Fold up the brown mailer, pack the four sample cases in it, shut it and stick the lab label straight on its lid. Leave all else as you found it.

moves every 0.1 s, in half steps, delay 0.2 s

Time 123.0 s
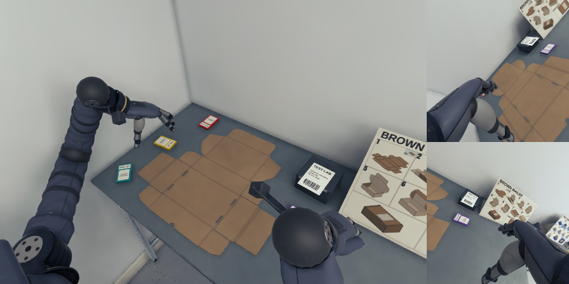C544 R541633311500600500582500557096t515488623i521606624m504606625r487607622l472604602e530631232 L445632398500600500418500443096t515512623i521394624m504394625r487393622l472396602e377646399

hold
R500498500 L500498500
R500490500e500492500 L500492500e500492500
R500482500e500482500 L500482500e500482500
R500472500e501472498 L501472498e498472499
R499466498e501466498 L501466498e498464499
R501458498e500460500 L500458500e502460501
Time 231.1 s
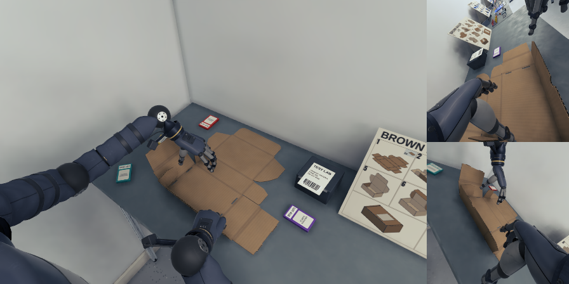C544 R482674340503599514520486597072t516488623i515606624m506544574r490540566l479539560e521663251 L470679408500600500404500529096t515512623i521394624m504394625r487393621l473398604e390639366

R500502500
R500502500 L500502500
hold
hold
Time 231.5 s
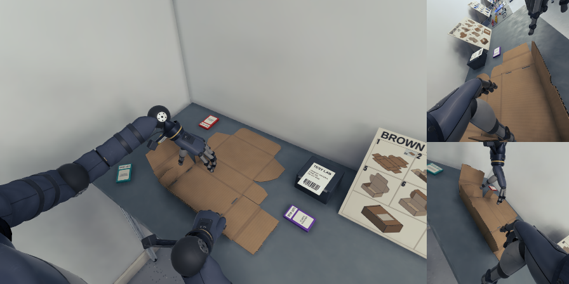C544 R482674340503599514520486597072t516488623i515606624m506544574r490540566l479539560e521663251 L470679408500600500404500529096t515512623i521394624m504394625r487393621l473398604e390639366

hold
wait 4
R497514487t499506502i500497501 L498538499t500493502i500505502m500502500r500503500l500503502
R496528476t500510502i500489502 L499576498t500490502i500510502m500510500r500505500l500505503
R497534472t500509501i500489501 L499586496t500492501m500505500r500505500
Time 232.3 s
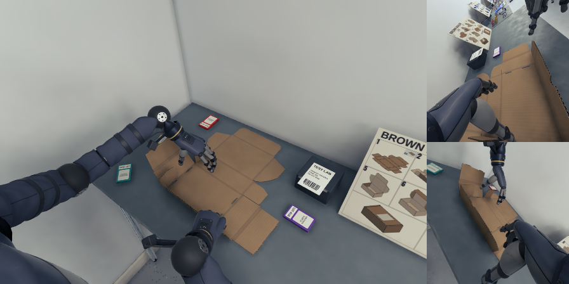C544 R482674339503599514520486597071t515488623i515606624m506544574r490540566l479539560e521663250 L470680408500600500404500529096t515512623i521394624m504394625r487393621l473398604e390640365

R496534474t500507500 L501570498t500496500m500505500r500505500
R501538482i500495500 L498552499t500497500i500499500m500501500r500506500
R503540490t500504500 L499538498t500485501i500506501m500505500
R504542499t500508501i500489501m500500499r500501499 L500530500t500496501i500501500m500501500r500502500
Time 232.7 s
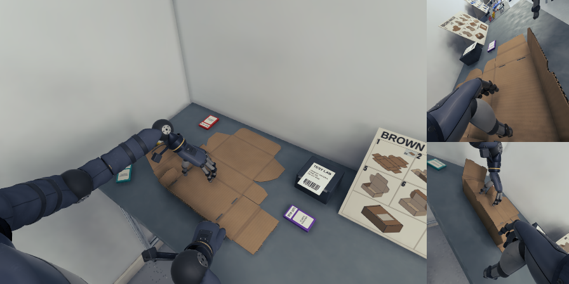C544 R481681334503599514520486597055t515499625i515594625m506544574r490540566l479539560e521662241 L469696408500600500404500529085t515503625i521404626m504401625r487400621l473404607e393643362

R507538506t500502500i500499500m501500500r500501500 L498540499t500487501i500506501m499503501
R508526510t500509500i500492500m500500499r500500499l500500499 L496542501t500482501i500507501m499504501
Rt500498499i500504499m500500501r500500501l500500501 Lt500482501
R504504509i500504500l500500501 Li500506500
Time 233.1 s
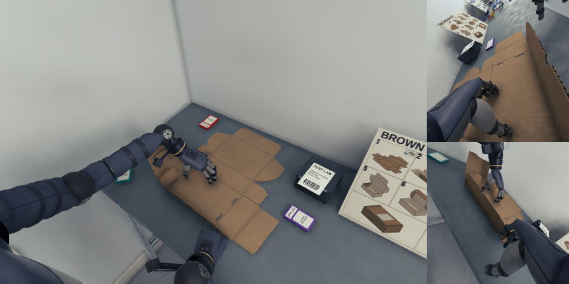C544 R481689333503599514520486597046t515505625i515587626m506544574r490540566l479539559e521661238 L470698407502600501404501529082t515502625i521406626m505404625r487403621l473404607e394643362

hold
Ri500502500
Rl500500499
R504502509 Lt500485501i500505501
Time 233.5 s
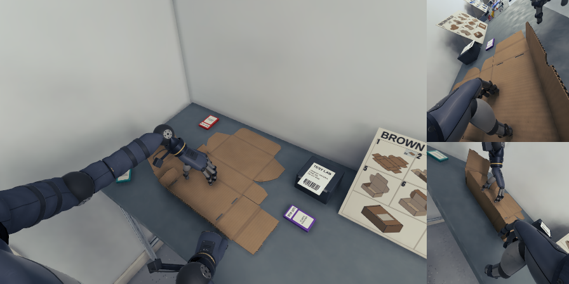C544 R482689333503599514520485597049t515503624i515591626m506544575r490540566l479539560e521662238 L470698408501600501404501529082t516502625i521406626m505404625r487403621l473404607e394643362

R505504514 Lt500487501i500503501
R505504514 Lt500489501m499502501
R503502511 Li500502500
Li500503500
Lt499488501
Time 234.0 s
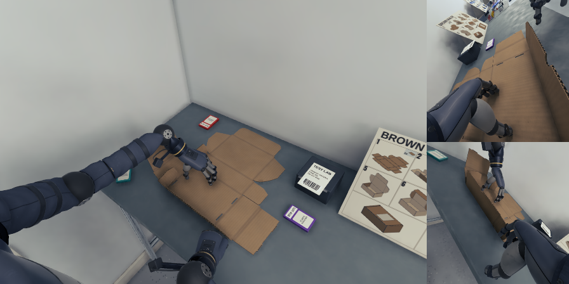C544 R482690334503599514520486597049t515503624i515591625m506544575r490540566l478539559e521662239 L470698408502600501404501529082t516502625i521406626m505404625r487403621l473404607e394643362

L494542500t499489501
R510506517e510496509 Lt499491501i500501500
R529510532 Lt499492501m499501501
R540508544 Lt499493501i499500500
R542502546 Lt499494500
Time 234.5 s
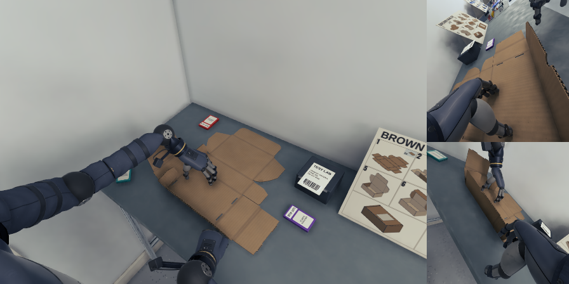C544 R483690336503599514520485597049t515503624i515591625m506544575r490540566l478539559e523661241 L470698407501600501404501529082t516503625i521406626m505404625r487403621l473404607e394643362

R536498551 Lt499495501i500499500m499500501
R531498562 Lt499496501
R518496571 Lt499497501
R496494576
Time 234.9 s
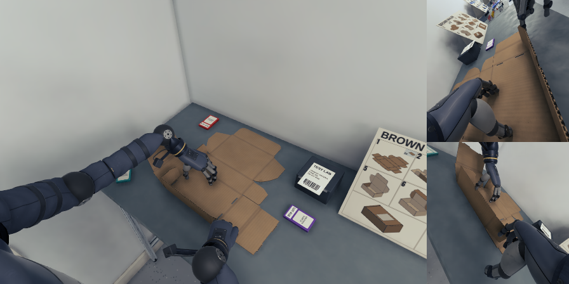C544 R491690344503599514520486597048t515503624i515589626m506544575r490540566l478539559e526660248 L470698407502600501404501529082t516503624i521407626m505404625r487403621l473404607e394643362

R473494571i500503499 Lt499495500
R451494559e465510563 Lt499494501i500499500m499500501
R454496540i500503500
R476500521 Lt499495501
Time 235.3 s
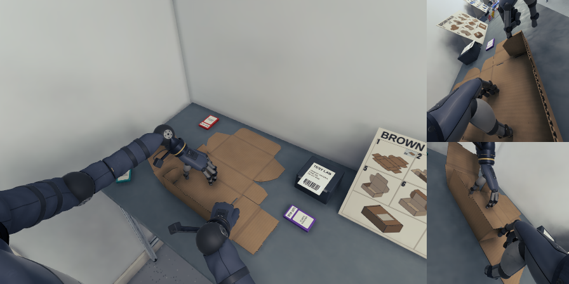C544 R488688358503599514520486597049t515503624i515590625m506544575r490540566l478539559e520662261 L470698407502600501404501529082t516503624i521407626m505405625r487403621l473404607e394643362

Lt499496500m499500500
Lt499495500
Lt499494501
Lt499495501
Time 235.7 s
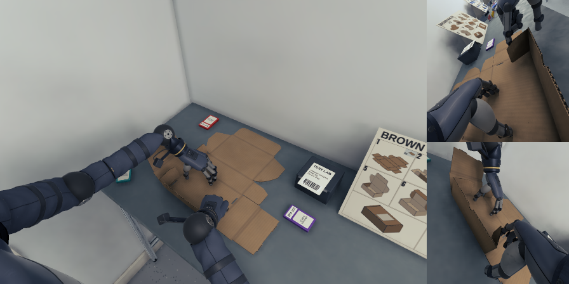C544 R483687361503599514520486597050t515503624i515592625m506544575r490540566l478539559e518662264 L470698407502600501404501529083t516503624i521407626m505405625r487403621l473404607e394643362

R502506507 Lt499496501
R505508505i500499500 Li499499500
Lt499497501
R502506507 Lt499498500
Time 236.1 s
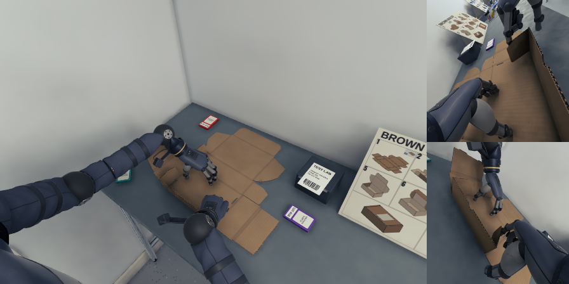C544 R483688361503599514520485597050t515503624i515592625m506544575r490540566l478539559e518662264 L470698408501600501404501529083t516503624i521407626m505404625r487403621l473404607e394643362

Li500498500
Lt499497500i500499500
Ri501499500
Rt500501499i501497497 Li500498500
R495506511500506500500t501507494i501488484 Lt499498501
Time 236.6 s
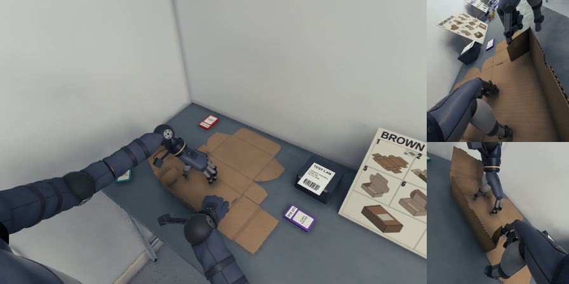C544 R484688361503599514520485597049t515503624i515591625m506544575r490540566l478539559e518662263 L470698408502600501404501529083t516503624i521407626m504404625r487403621l473404607e394643362

R485506517500512500500t501512485i501489483
R480504520500514500500t500510484i501491487
R481504518500514500500t500509489i501491496 Lt499498500
R483506518500514500500t500510495i501490499 Lt499494501i499500500m500501501
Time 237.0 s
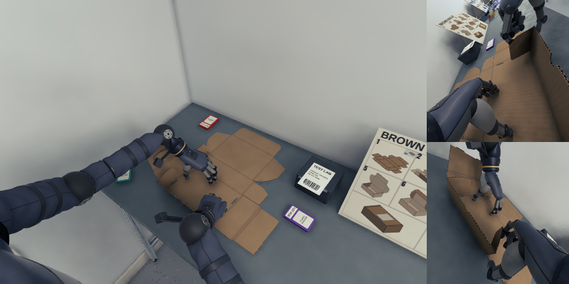C544 R481688362504599514527485595030t516515611i516577608m506544575r490540566l478539559e514664265 L470698408501600501404501529082t516503625i522407626m504405625r487403621l473404607e394643362

R483506518500514500500t500500501i502488500 Lt499492501i499501500
R482504520501514498500t499495502i501488500 Lt499493501i499500500
R481504518501514498500t500502499i500498499m500500499r500500499 Lt499494501
R483508518500514500500t501512495i501495495m500500497r500500497l500500498
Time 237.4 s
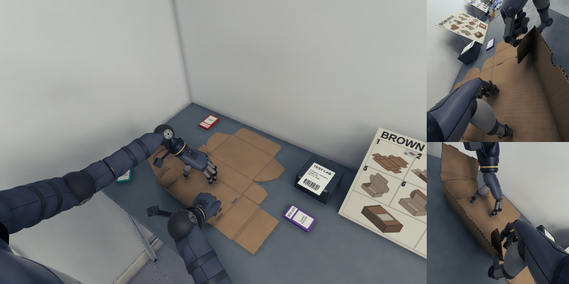C544 R477688365506599515537484592022t516517608i518564608m506544575r490540566l478539559e506665269 L470698408502600501404501529082t516503625i522407626m504405625r487403621l473404607e394643362

R485512519500514500500t502516494i502493494l501500497
R486514521502514501500t501507498i501496498m500500497r500500497
R489514520501512498500t501506500i501494500m500500497r500500497l501501497
R494510515500508500500i500495501m500500497r500500497 Lt499493501
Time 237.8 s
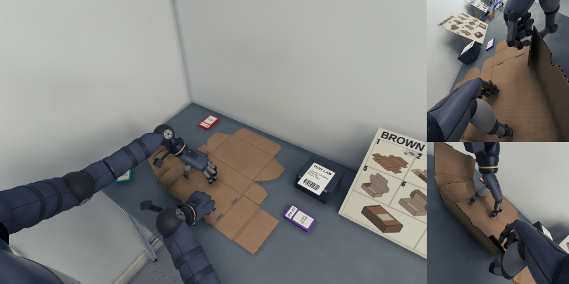C544 R473690367508599515546483587007t517529604i519558604m506544571r490540563l479539557e499666272 L470698408502600501404501529082t516503625i522407626m504405625r487403621l473404607e394643362

Rt501507498i500494499m500500497r500500497l500501498
Rt501508497i501494498m500500497r500500497l500500498
Rt502510496i502491497m500500497l500500498 Li499501500
Rt501507497i501491497m500500497r500501497l500501498
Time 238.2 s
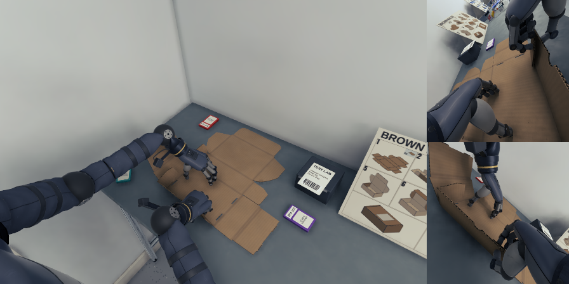C544 R472690368508598516549482585003t517533605i519557606m506544567r490540560l479540554e497666273 L470698408502600501404501529082t516503625i521407626m504405625r487403621l473404607e394643362

Rt501507497i501491495l500500499
R506504510498490499500t500503499i500496498m500500501r499500500
R513494512496480499500t500499500i501501500r500499502l500499501 Li499500500
R521484514496474499500t499497501i500502500 Lt499494500
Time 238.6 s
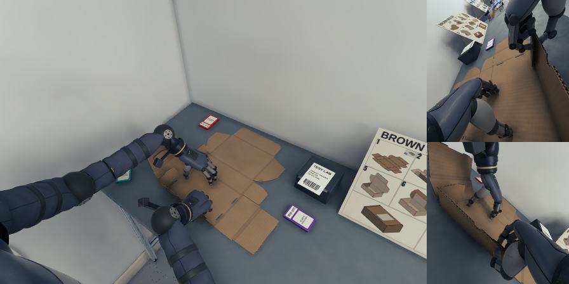C544 R472690368508598516547482586002t518534606i519557607m506544565r490541557l478540552e498666272 L470698407502600501404501529082t516503625i521407626m504405625r487403621l473404607e394643362

R528476512498472499500t499496500i500503499
R533470507498472501500t499496499i500504499e562484500 Lt499495501
R538466506498472501500t499495500i499507500m500500503r500500502l501500502 Lt499496501i499499500m500500501
R547466510498472501500t499495500i499507501m500500505l501500504
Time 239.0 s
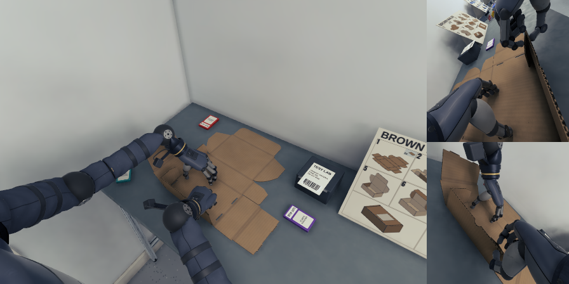C544 R477685369506599516529483594008t518529607i519560606m506544566r490540559l478540553e508664273 L470698408502600501404501529083t516503624i521407626m504404625r487403621l473404607e394643362

R559468513498472501500t500498500i499504501m500500506r500500502l501499503 Lt499497501
R577476521498472501500t500501500r500500502l500499503
R593484525498472501500m500500503r500500502 Lt499497500i500498500
R601492531498472501500r500500502l500500502 Lt499495500i500499500m500501500
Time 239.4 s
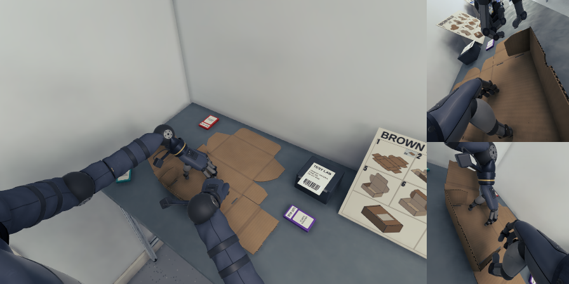C544 R489677371502599516509484598015t517525607i518567607m506544572r490540562l479539557e523658272 L470698408501600501404501529082t516503625i521407626m504405625r487403621l473404607e394643362

R603502534498472501500r500500502 Lt499491500i499502500
R600514537498472501500r500500502l500500501 Lt499492501i499501500
R597528540498472501500l500500501 Lt499494501i499500500
R590544543499472502500r500500502 Lt499495501
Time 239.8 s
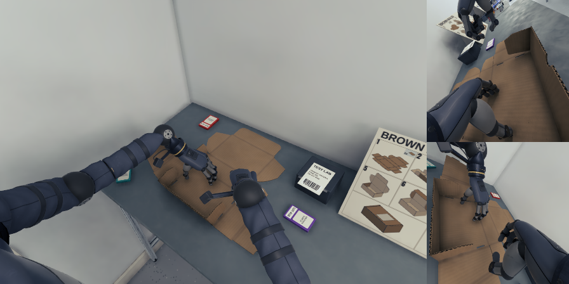C544 R510677376499599515488485598014t517526607i518567607m506544574r491540565l479539559e538648271 L470698408502600501404501529083t516503624i522406626m504404624r487403621l473404607e394643362

R580562542500472500500 Lt499496501i500499500m500501501
R561580537500472500500 Lm500500501
R541590532500474500500 Lt499497501
R523568521498482499500
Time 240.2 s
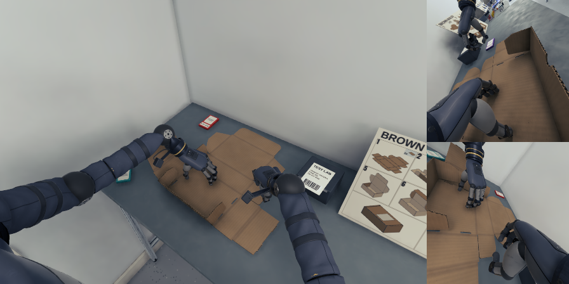C544 R526688383496599514469486594014t517527607i518567607m506544574r491540566l479539559e542642277 L470698408501600501404501529083t516503624i522407626m504405625r487403621l473404607e394643362

R509532513
R502510507500498500500 Lt499497500i499498500
R501506504
Lt499498500
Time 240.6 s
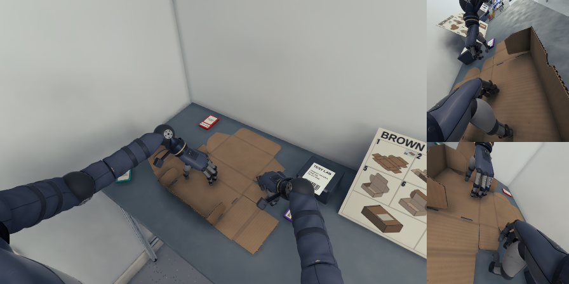C544 R529696385494599513461486591014t517527607i518567607m506544574r491540566l479539559e539642281 L470698408501600501404501529083t516503625i522407626m505405625r487403621l473404607e394643362

R500506506
R500516508
R499530510
R501538511
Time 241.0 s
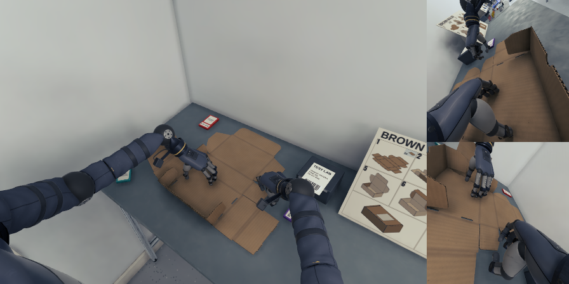C544 R529697385495599513461486591014t517527607i518567607m506544574r491540566l479539559e539642281 L470698408502600501404501529083t516504624i522407626m504405625r487403621l473404607e394643362

R501538513
R496530514
R492522516
R488522515
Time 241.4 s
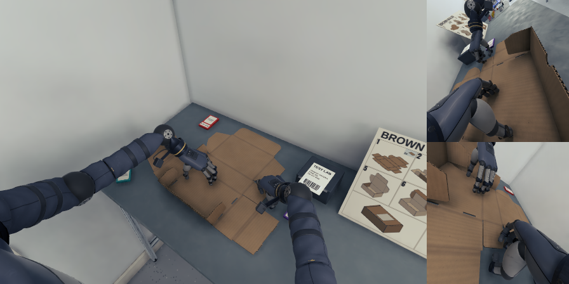C544 R528702387494599513461485591013t517527606i518567607m506544574r491540566l479539559e536644283 L470698408502600501404501529083t516503624i521407626m504404625r487403621l473404607e394643362

R487522517
R488522515
R488522515t502499502
R488520515499498502500 L493542502
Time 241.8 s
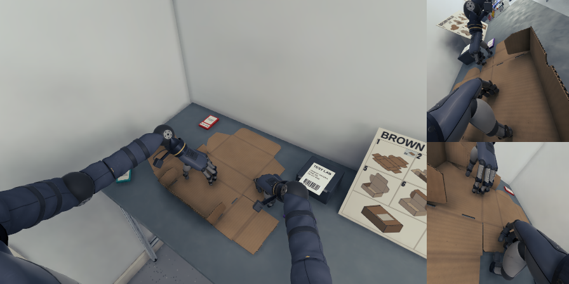C544 R527703388495599513461486591013t516527605i518567607m506544574r491540566l479539559e535644285 L470698407502600501404501529083t515504624i521407626m504405625r487403621l473404607e394643362

R488520515t503500502
R488516513 L491542502
R488512513t504501502
R491508512503500505500
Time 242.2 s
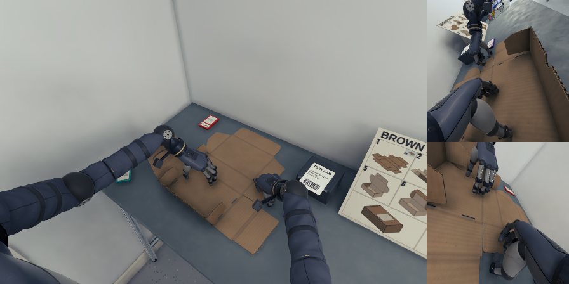C544 R527702388495599513461486591014t515526606i518567607m506544574r491540566l479539559e534643286 L470698407502600501404501529083t515504624i521407626m504405625r487403621l473404607e394643362

R491504510506500510500
R492502508510500515500t505503501 L491542502
R494502507515500521500t505503500
R494502507519500522500t506504499
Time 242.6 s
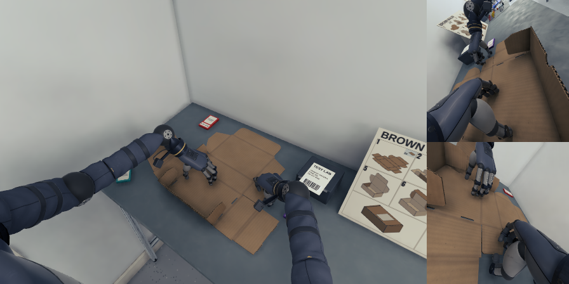C544 R526701389490598517461480590016t515524608i518567607m506544574r491540566l479539559e534645284 L470698408502600501404501529083t516504624i521407626m504405625r487403621l473404607e394643362

R494502507519500522500t506505498 L492542500
R494500507521500524500t505506498
R494498507522500527500
R492496508517500521500t505507497
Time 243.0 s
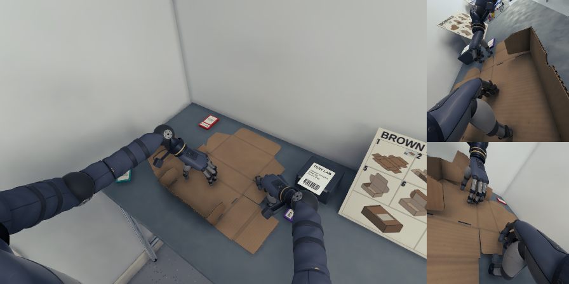C544 R526699389475592531466462586016t517524608i518567607m506544574r491540566l479539559e532648281 L470698408502600501404501529083t516504624i521407626m504405625r487403621l473404607e394643362

R489492511510500515500
R483482516t505507498
R478470521
R469464529
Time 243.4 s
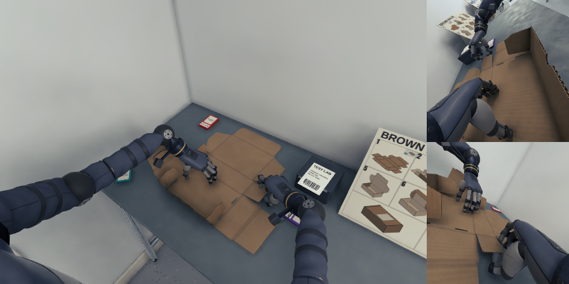C544 R526696389466586539470451582014t518526605i518567607m506544574r491540566l479539559e530650280 L470698407502600501404502529083t516504624i521407626m504405625r487403621l473404607e394643362

R459466537e506490510
R454474540492500492500t502502501
R454486540482500483500t501499503
R459496537478500475500t500496505
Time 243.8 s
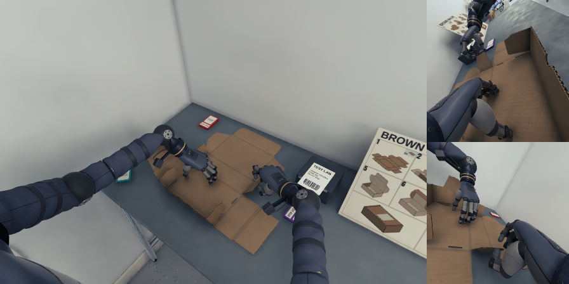C544 R520687394467587537469453583006t520534602i518567607m506544574r491540566l479539559e532648282 L470698407502600501404502529083t516504624i521407626m504405625r487403621l473404607e394643362

R466504534476500473500t499493506
R471508532476500473500t499493505
R475508533478500475500t499495502
R470516534482502481500t499497501
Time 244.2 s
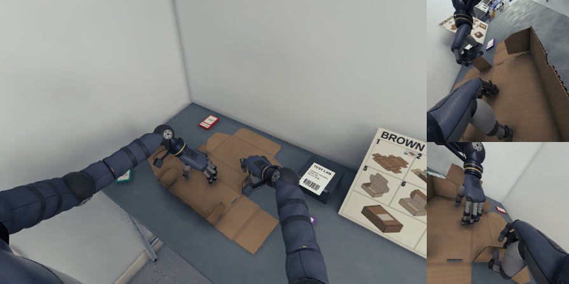C544 R513687399484596522462474589012t519528608i518567607m506544574r491540566l479539559e533641291 L470698408502600501404501529083t516504624i521407626m504405625r487403621l473404607e394643362

R467526537489502487500t498498500
R465538538493500494500
R467546539t499500499
R473552532t499501499
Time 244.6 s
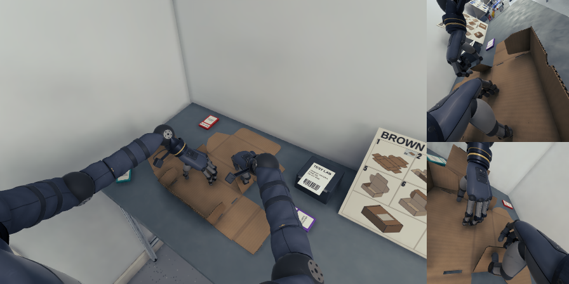C544 R506691405494599513461486591016t518525608i518567607m506544574r491540566l479539559e527637301 L470698408502600501404501529083t516504624i521407626m504405625r487403621l473404607e394643362

R480554528t499502498
R489540520
Rt500502499
hold
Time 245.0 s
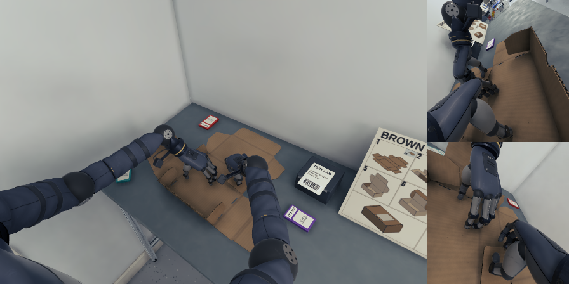C544 R501700410494599513461486591014t516526606i518567607m506544574r491540566l479539559e517637307 L470698408502600501404501529083t516504624i521407626m504405625r487403621l473404607e394643362

Rt501501500 L492542500
Rt501501500
R511486497
R525458484
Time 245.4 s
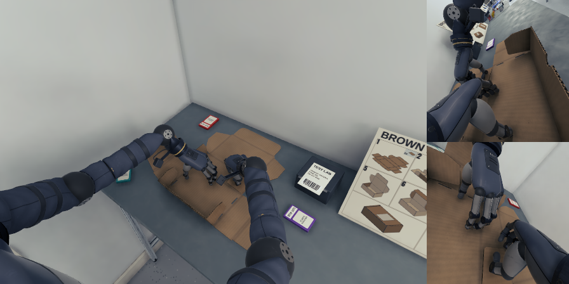C544 R501700410494599513461486591013t517527606i518567607m506544574r491540566l479539559e517638307 L470698408502600501404501529083t516504624i521407626m504405625r487403621l473404607e394643362

R545450471
R552460460
R548456453t500499500e567494443
R537440448
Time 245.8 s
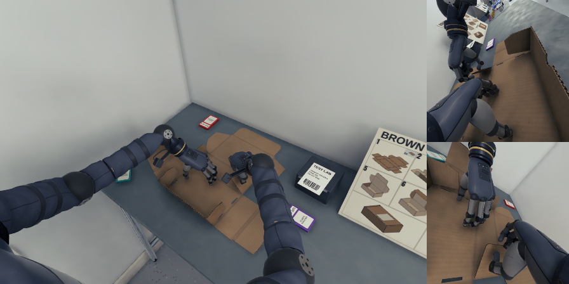C544 R509690403495599513461486591013t517527606i518567607m506544574r491540566l479539559e529638298 L470698408502600501404501529083t516504624i521406626m504405625r487403621l473404607e394643362

R533448438
R536470427
R539492417
R542506414
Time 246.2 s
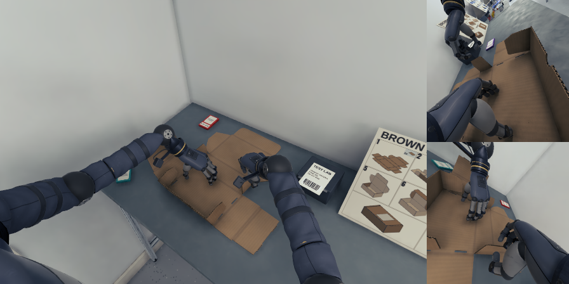C544 R516679388495599513461486591013t517527606i518567607m506544574r491540566l479539559e542637284 L470698408502600501404501529083t516504624i521406626m504405625r487403621l473404607e394643362

R540520413
R537530417
R525544420
R518558424
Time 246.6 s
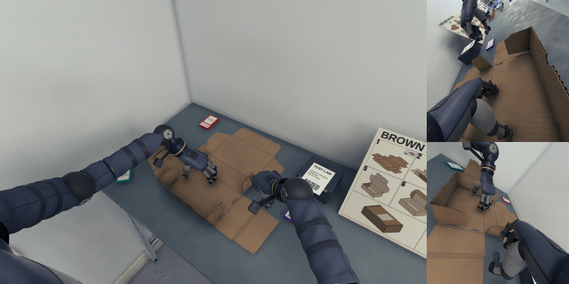C544 R524681369494599513461485591013t517527606i518567607m506544574r491540566l479539559e550637264 L470698408502600501404501529083t516504624i521406626m504405625r487403621l473404607e394643362

R511566428
R507570434
R505550458
R504524486
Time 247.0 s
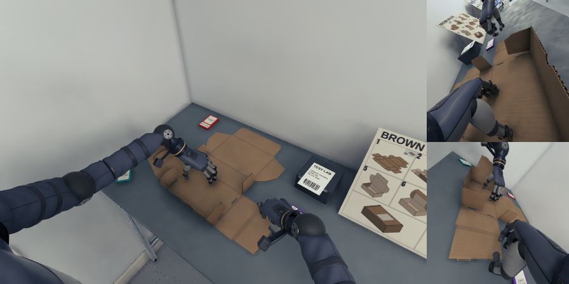C544 R526694352494599513461486591014t517527606i518567607m506544574r491540566l479539559e552637248 L470698408502600501404501529083t516504624i521406626m504405625r487403621l473404607e394643362

hold
hold
hold
hold
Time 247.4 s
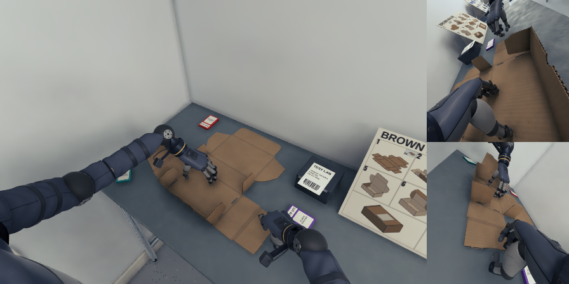C544 R526696349494599513461486591014t517527606i518567607m506544574r491540566l479539559e552637246 L470698408502600501404501529083t516504624i521406626m504405625r487403621l473404607e394643362

hold
R500502508
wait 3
R502518509
R499532512
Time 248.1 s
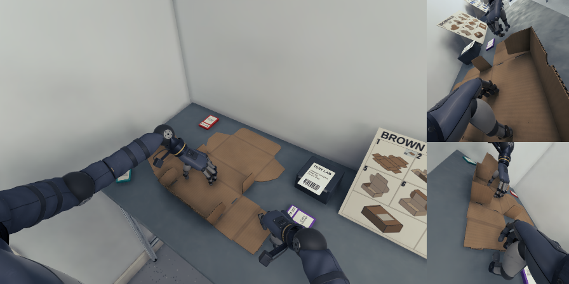C544 R526696349494599513461486591014t517527606i518567607m506544574r491540566l479539559e552637246 L470698408502600501404501529083t516504624i521406626m504405625r487403621l473404607e394643362

R496538514
R496536514
R494530513
R490520516
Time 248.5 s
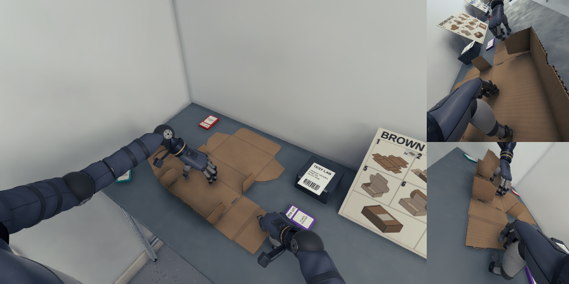C544 R525702351494599513461486591014t517527606i518567607m506544574r491540566l479539559e549640248 L470698408502600501404501529083t516504624i521406626m504405625r487403621l473404607e394643362

R488520515 L494542500
R487520517t501500502 L492542500
R487520517
R487520517i499501501
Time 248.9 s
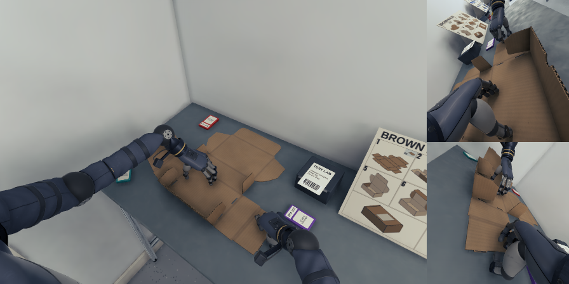C544 R524703352495599513461486591013t516527605i518566607m506544574r491540566l479539559e548641250 L470698407502600501404501529083t515504624i521406626m504405625r487403621l473404607e394643362

R487518517t502500503 L493542502
R487518517
R488514515t503501503
R490510514 L491542502
